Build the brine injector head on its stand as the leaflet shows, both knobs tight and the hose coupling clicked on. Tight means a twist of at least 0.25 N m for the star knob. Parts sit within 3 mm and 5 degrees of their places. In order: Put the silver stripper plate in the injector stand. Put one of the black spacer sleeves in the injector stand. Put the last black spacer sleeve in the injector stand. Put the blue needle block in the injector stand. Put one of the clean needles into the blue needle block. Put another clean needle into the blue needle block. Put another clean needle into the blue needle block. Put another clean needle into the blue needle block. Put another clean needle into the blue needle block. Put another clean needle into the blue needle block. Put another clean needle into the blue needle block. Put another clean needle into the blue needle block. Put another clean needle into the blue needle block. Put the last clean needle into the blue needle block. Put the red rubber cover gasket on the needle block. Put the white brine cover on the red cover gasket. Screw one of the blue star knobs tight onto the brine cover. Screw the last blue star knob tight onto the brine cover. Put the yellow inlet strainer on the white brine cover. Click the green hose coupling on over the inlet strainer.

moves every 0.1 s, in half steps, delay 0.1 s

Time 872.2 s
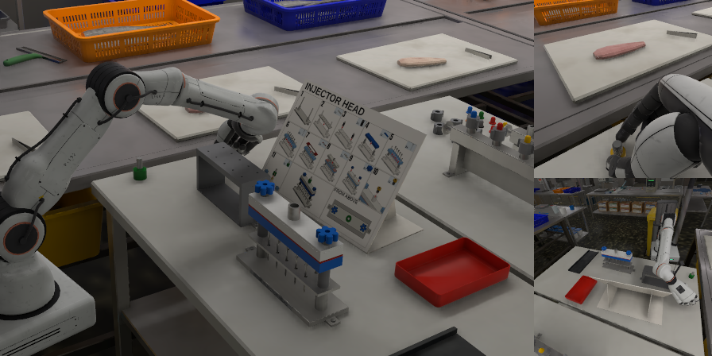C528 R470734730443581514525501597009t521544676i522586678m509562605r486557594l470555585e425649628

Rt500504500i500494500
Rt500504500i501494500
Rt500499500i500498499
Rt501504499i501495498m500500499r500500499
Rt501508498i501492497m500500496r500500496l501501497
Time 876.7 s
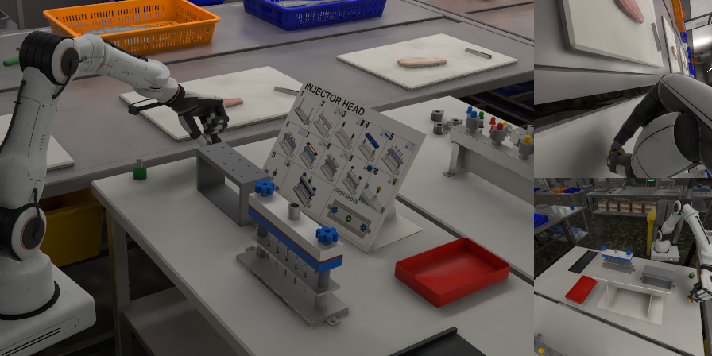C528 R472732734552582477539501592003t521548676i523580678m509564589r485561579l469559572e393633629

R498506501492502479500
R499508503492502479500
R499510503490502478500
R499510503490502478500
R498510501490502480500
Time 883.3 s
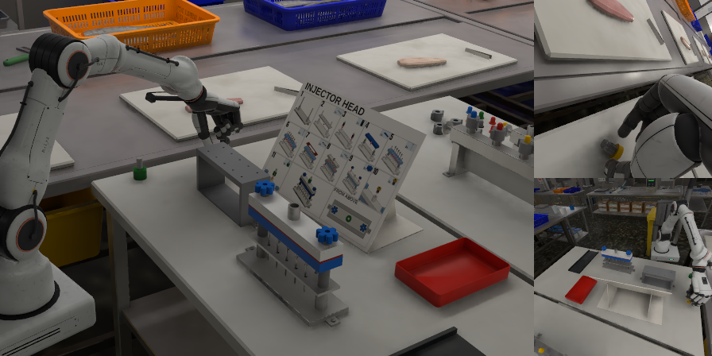C528 R475733733524596488542501591021t521537676i522596678m509562606r486557593l469555584e398634627

R508496493512500525500
R506498493511498524500
R506500493511498524500
R508500493511500524500
R508500493512500525500
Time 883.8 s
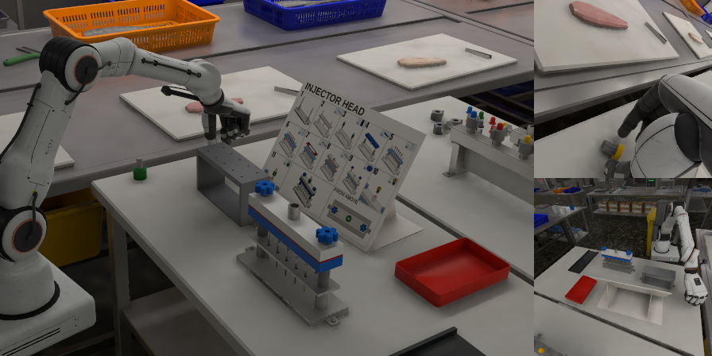C528 R476733733502600498540501592021t521537676i522596678m509562606r486557593l469555584e404635626

R506500493512500525500
R508500493512500525500
R508502493510500526500
R507504495509500524500
R507504495511500524500
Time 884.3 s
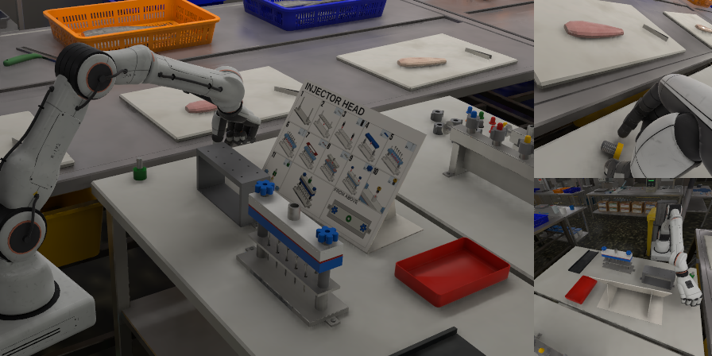C528 R477733732479598507540501592021t521537676i522596678m509562606r486557593l469555584e411638626

R506502493511500524500
R506504493512500525500
R507504495510500522500
R505504496506500515500
R501500497504500509500
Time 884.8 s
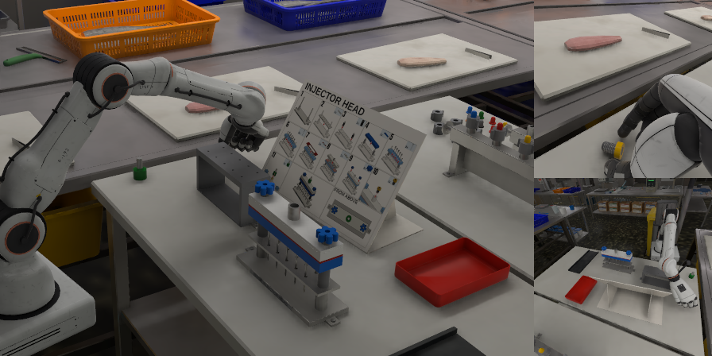C528 R478734732460590516539501592021t521537676i522596678m509562606r486557593l469555584e420644627

hold
hold
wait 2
R501500497
R501502497500502500500
R501502497502504499500
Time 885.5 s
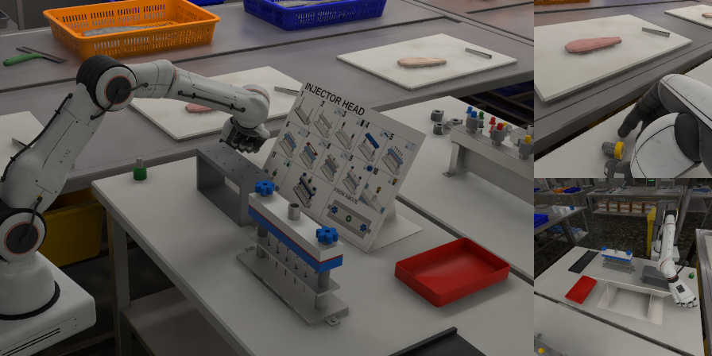C528 R478735732457589517539501592021t521537676i522596678m509562606r486557593l469555584e421645627

R501502497502504499500
R501502497500504500500
R502502499
hold
hold
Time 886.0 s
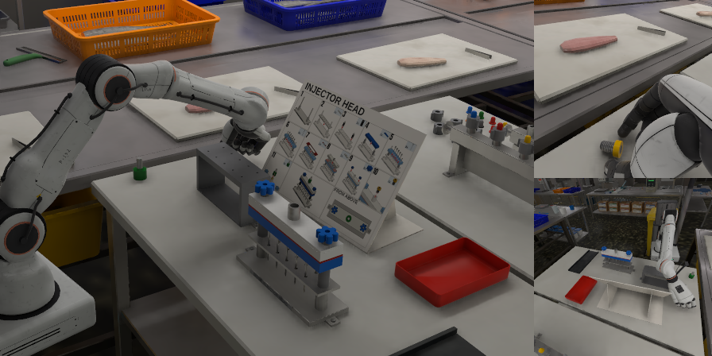C528 R478736732458589519542501591021t521537676i522596678m509562606r486557593l469555584e421645627

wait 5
Rt500505500i500495500
hold
Ri500495500
Rt500504500i500495500
Ri500495500
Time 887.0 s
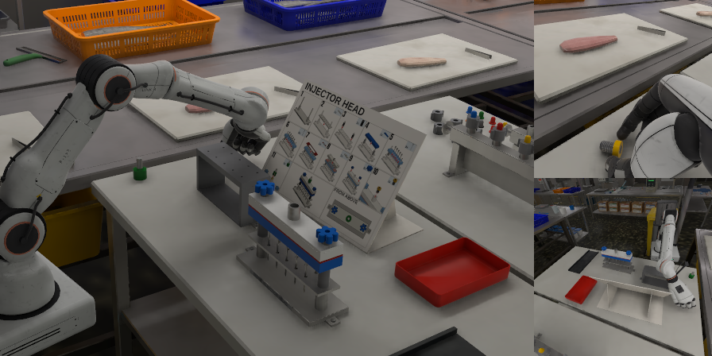C528 R478736732458589519542501591014t521542676i522592678m509561606r486557593l469555584e421645627

Rt500503500i500495500
Rt500503500i500494500
Rt499500500i500499500
Rt500503499i500495498m500500499r500500499
Rt501509498i501491497m500500496r500500496l501501497
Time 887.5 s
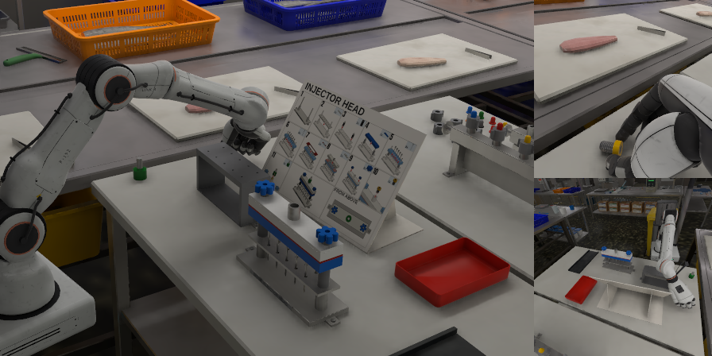C528 R478736732458589519542501591009t521544677i522587679m509562606r486557593l469555584e421645627

Rt502513496i502488496m500499495l501501496
Ri502490497m500500495r500500496
Rt501513497i501489497m500500495r500500496l501501496
R499496498i501489497m500500495r500501496
R499492498m500500496r500501496l501501497
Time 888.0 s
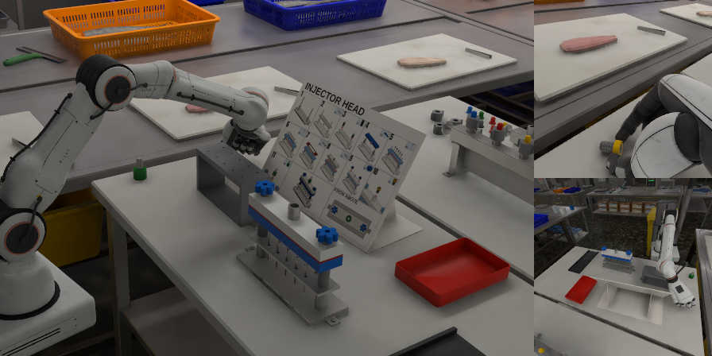C528 R478736732458589519542501591007t521545676i522585678m509562599r486557587l470557579e421645627

R499488498m500500496r500501496l500501497
R499484498m500500496r500501496l500501497
R497482499
R497482499m500500496r500501497l500501497
R497486499
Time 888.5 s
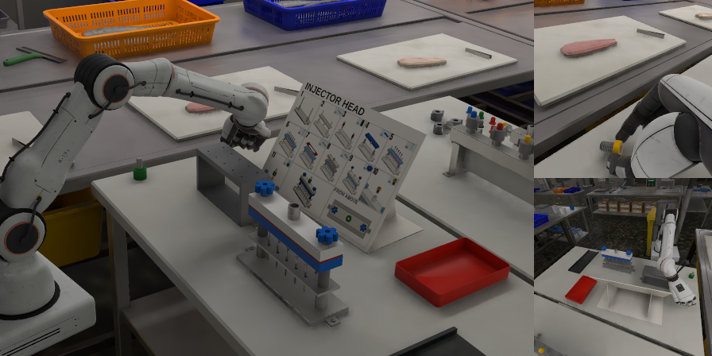C528 R478732732458589519542501591007t521545676i522585678m509562593r486558582l470558575e420644626

R499488498m500501497r499502498
hold
R499494498m500502498r499502499l500500499
hold
hold
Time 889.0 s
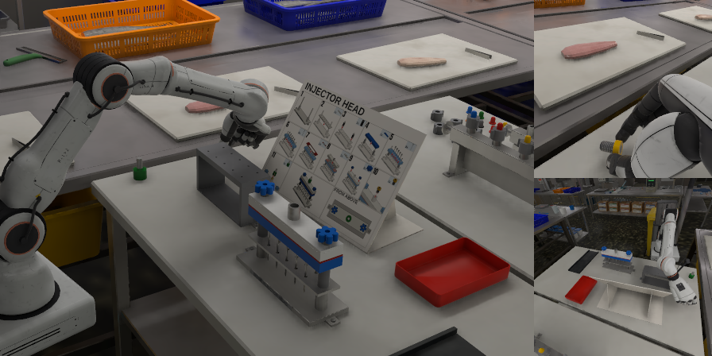C528 R478730732458589519542501591008t521545676i522585678m509564589r485560580l469559572e420643626

hold
R497484497499502498500
R496466495499504496500
R493440492498508494500
R490426491495510493500
R490416491496510491500
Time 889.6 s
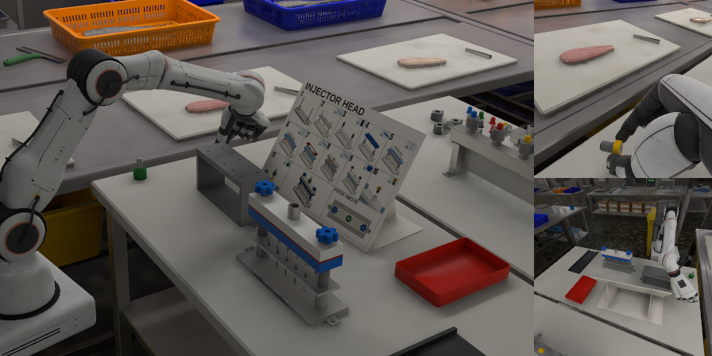C528 R478724731460590519545501589008t521545676i522586678m509564589r485561580l469559572e416640624

R493422488495510491500
R496426478493512492500
R499436470493514492500
R503448463492516490500
R506456455490518491500
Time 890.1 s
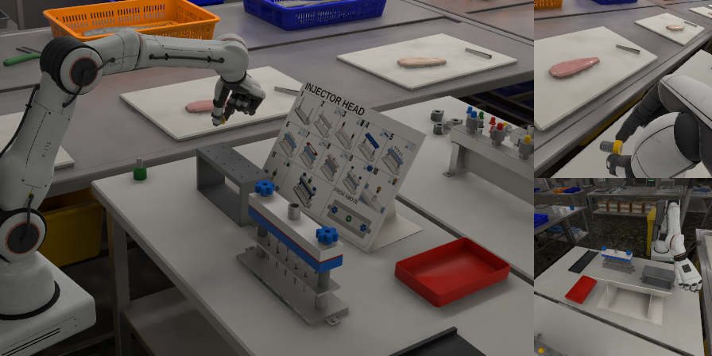C528 R477704727470593519556501583008t521545676i522586678m509564589r485561580l469559572e405632616

R509464450488520492500
R512470446488520490500
R510472447488520490500
R510472447486520492500
R509472445486520492500
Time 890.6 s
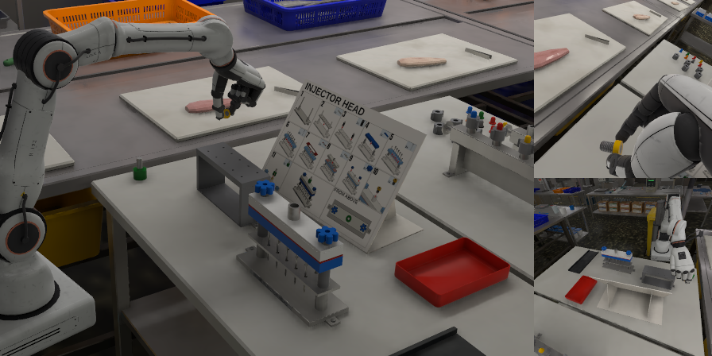C528 R480695713482597515571502570008t521545676i522586678m509564589r485561580l469559572e395626608

R510472443488520490500
R512472442488520490500
R513472444486520490500
R513472444486520490500
R513474444486520490500
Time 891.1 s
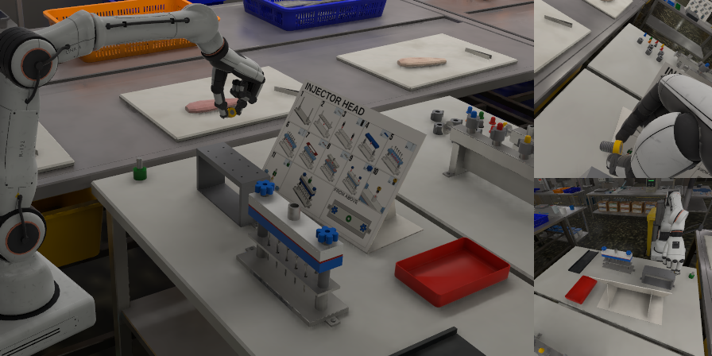C528 R484687698492599508584502555008t521545676i522586678m509564589r485561580l469559572e388624601

R512476442486520492500
R512478442486520492500
R516480440483518494500
R520482439477516496500
R521486436475516497500
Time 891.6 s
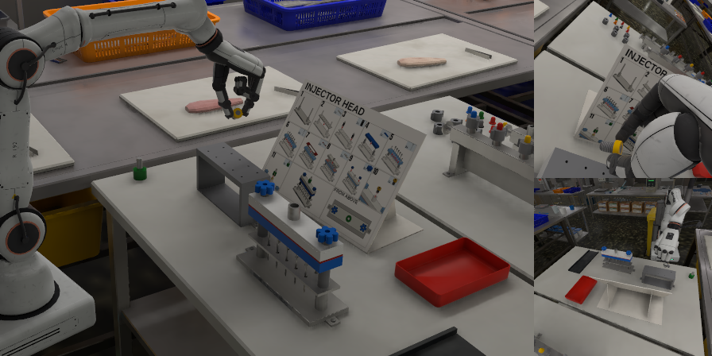C528 R488681682500600498593501537008t521545676i522586678m509564589r485561580l469559572e383623597

R518488435476514498500
R519486433476514498500
R521488432476514498500
R520488435478514498500
R520488435478514498500
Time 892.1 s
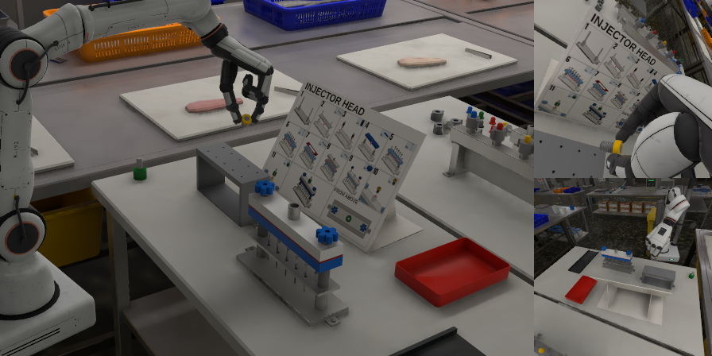C528 R494677663501598478597504523008t521545676i522586678m509564589r485561580l469559572e385623598

R520490435476516498500
R522494434476516498500
R523492431476514498500
R522490434477514500500
R521490432476514498500
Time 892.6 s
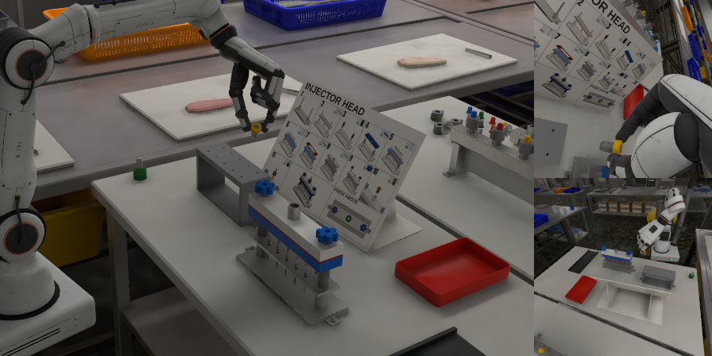C528 R500674645499592460600505508008t521545676i522586678m509564589r485561580l469559572e387623599

R522494429476514498500
R521492430476516498500
R521492432476516498500
R523492431476514498500
R525494431478514500500
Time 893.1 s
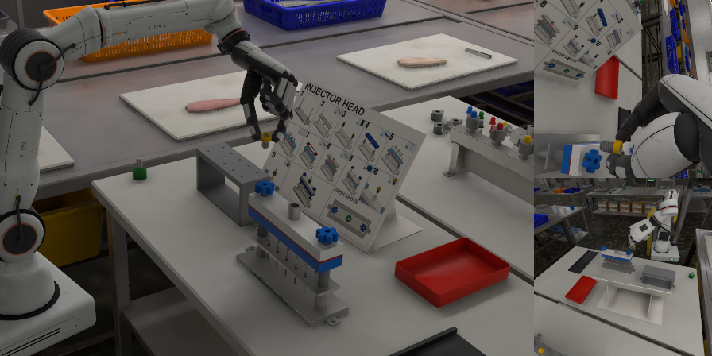C528 R506670625494582443600503493008t521545676i522586678m509564589r485561580l469559572e392624601

R523502431480512499500
R525510426481510501500
R526514428485508499500
R531518430487506501500
R531522430489504500500
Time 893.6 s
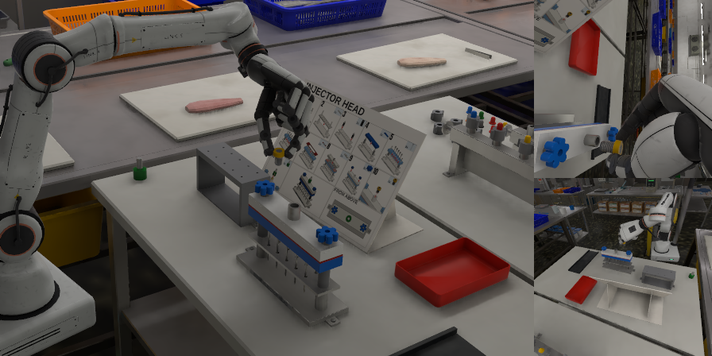C528 R512671606487572432598500482008t521545676i522586678m509564589r485561580l469559572e397626602

R532526432489502500500
R524520446491502499500
R514514465
R505504485497500499500
R500500496
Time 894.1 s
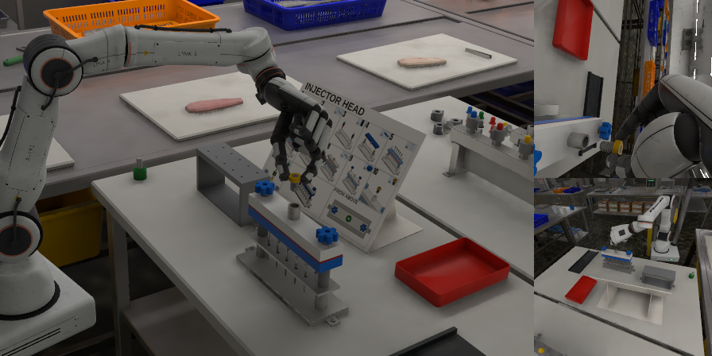C528 R520676590485567427598499478008t521545676i522586678m509564589r485561580l469559572e401627601

hold
hold
hold
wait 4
R497502499
R497504499t502512497
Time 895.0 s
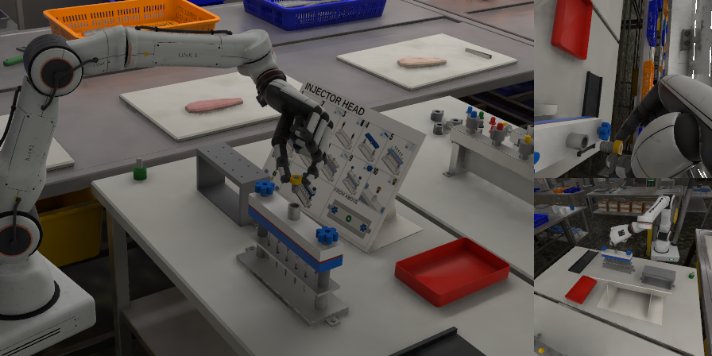C528 R520676590485566426598498479008t521545676i522586678m509564589r485561580l469559572e402627601

R497508499
R499512496
R499514498
R499514498
R499516498
